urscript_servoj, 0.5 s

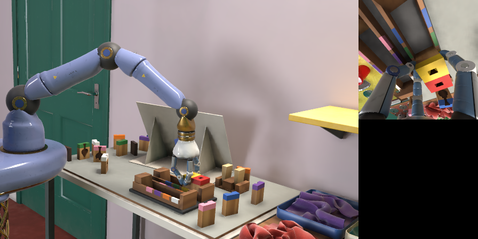R joints 40 54 -20 75 21 52 -7, 415 -456 75, 3 -3 -100, 54 -84 4, 35, tips 0 -10 148, 50 27 148, -8 2 147. Torso joints 575. Base. Camera -631 -1349 574, 73 65 -20, 68 -74 6
servoj([0.7045, 0.9457, -0.3497, 1.3055, 0.3609, 0.9120, -0.1278])
rq_move(193)
set_thumb([0.000, -0.010, 0.148])
set_index([0.050, 0.027, 0.148])
set_middle([-0.008, 0.002, 0.147])
set_torso([0.575])
set_base([0.000, 0.000, 0.0000])

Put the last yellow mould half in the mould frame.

servoj([0.7034, 0.9496, -0.3517, 1.3051, 0.3603, 0.9090, -0.1239])
rq_move(157)
set_thumb([0.000, -0.020, 0.147])
set_index([0.063, 0.035, 0.147])
set_middle([-0.016, 0.008, 0.146])
set_base([0.000, 0.000, -0.0002])
